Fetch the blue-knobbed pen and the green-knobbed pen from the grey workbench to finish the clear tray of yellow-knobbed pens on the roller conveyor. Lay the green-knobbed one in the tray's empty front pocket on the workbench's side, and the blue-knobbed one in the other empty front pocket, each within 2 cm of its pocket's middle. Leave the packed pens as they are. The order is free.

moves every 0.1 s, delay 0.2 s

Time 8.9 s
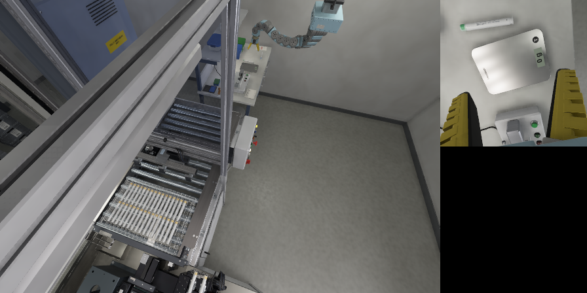C557 R597787778500600500595500470092e640731742

hold
R500501501500498500500
R500501504500494500493
R500501508500490500500e498502507
R499502511500486500495e496504508
R498503512500484500500e499501512
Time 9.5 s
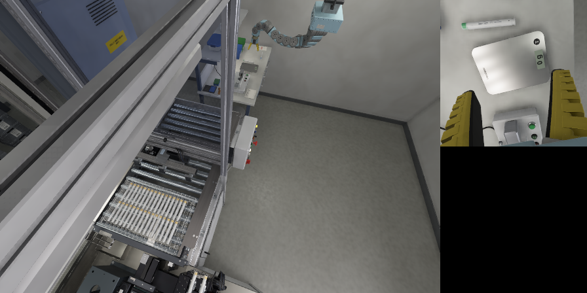C557 R597788779500600500597500476085e641730743

R499503513500483500494
R499502512500483500500
R499502511500483500495
R498501511500483501500
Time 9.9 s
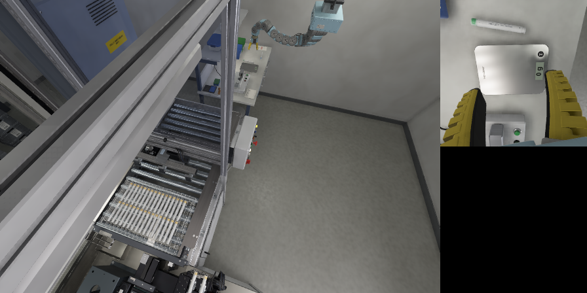C557 R596789784500600500600500500075e640731749

R497501512500483501494e508485520
R498502512500483501500e509480523
R500502513501483501495e507479522
R500502511500483501500e504483517
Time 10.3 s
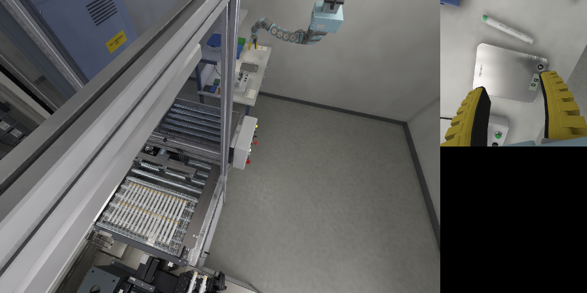C557 R595790789501600500596499526065e642726757

R500502512500483501494e501488514
R499501511500483500500
R498502511500484500495
R498503511500484500500
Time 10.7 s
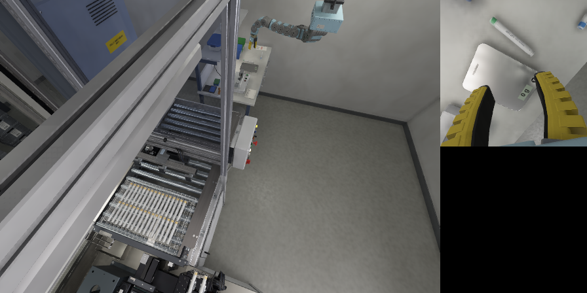C557 R595791794500600500586500551056e644718764

R499502512501483500494
R498501512501483501500
R498502512500483501494
R499504512500483500500
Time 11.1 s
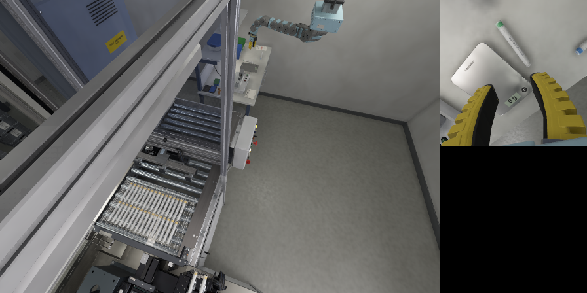C557 R595792799500600500571500571047e641716768

R499503511501483500497
R499502510501485500500
R500501508500489500500
R499501505500494500500
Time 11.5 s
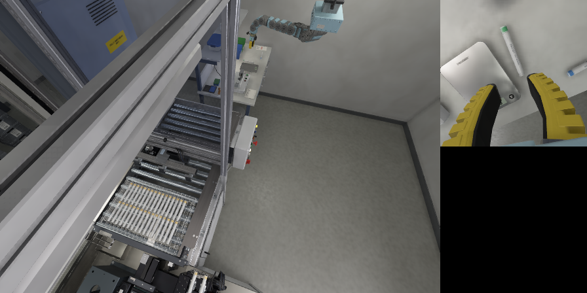C557 R594794805500600500548500588040e638715771

hold
hold
hold
hold
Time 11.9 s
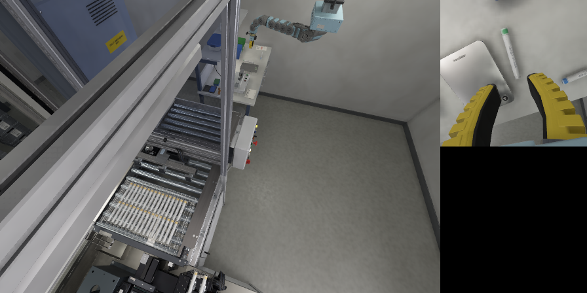C557 R594794806500600499543501590040e637715772

R500502500e500501500
R500507500e500507500
R500515500e500515500
R500521500e500521500
R500526499e500524499
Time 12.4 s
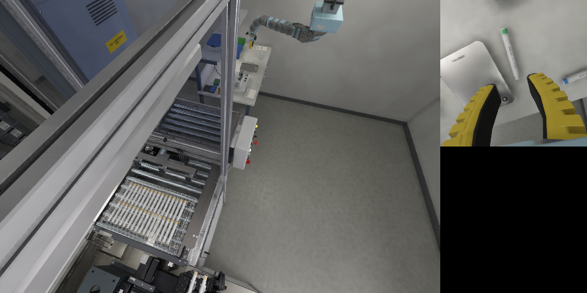C557 R594795806500600500543500590040e637716772

R500525500e500523499
R500523500e500523500
R500520501e500520500
R500517500e500517500
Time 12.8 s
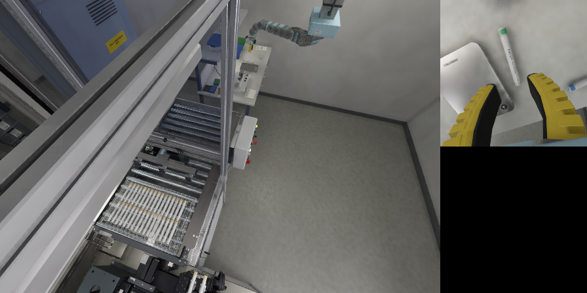C557 R594807806500600500543500590040e637729772

R500514500e500515500
R500511500e500511500
R500511500e500510500
R500511500e500511500
